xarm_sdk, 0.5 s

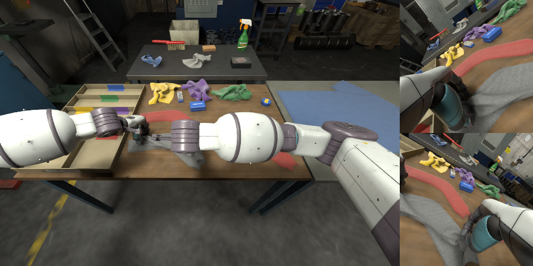R 568 26 869, -1 0 -100, 96 -27 -1, 0, tips 22 57 149, 31 66 152, 6 67 152. L 664 280 823, 0 0 -100, -100 9 0, 44, tips 21 -26 153, 30 -90 155, 6 -91 155. Base. Head 0 50. Camera 205 0 1408, 64 0 -77, 0 -100 0
right.set_servo_cartesian([568.4, 25.9, 869.1, -179.4, 0.1, 74.2])
right.set_gripper_position(0)
right.move_thumb(22.2, 57.4, 149.3)
right.move_index(30.7, 65.8, 152.5)
right.move_middle(5.7, 66.8, 152.5)
left.set_servo_cartesian([663.8, 280.3, 822.6, 180.0, -0.1, -94.9])
left.set_gripper_position(314)
left.move_thumb(21.2, -26.2, 153.3)
left.move_index(29.8, -90.4, 154.9)
left.move_middle(6.1, -90.6, 154.6)
base.move(0.0, 0.0, 0.0)
head.move(0.1, 50.4)

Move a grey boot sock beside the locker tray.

right.set_servo_cartesian([568.6, 26.0, 869.1, -179.4, 0.1, 74.2])
right.move_thumb(24.9, 73.0, 142.3)
right.move_index(29.5, 54.2, 147.4)
right.move_middle(6.2, 61.4, 149.9)
left.set_servo_cartesian([662.6, 281.3, 825.1, 180.1, -0.1, -94.9])
left.set_gripper_position(228)
left.move_thumb(21.4, -31.1, 153.3)
left.move_index(29.8, -84.2, 154.9)
left.move_middle(6.1, -85.4, 154.6)
base.move(0.0, -0.1, 0.0)
head.move(-0.1, 50.3)
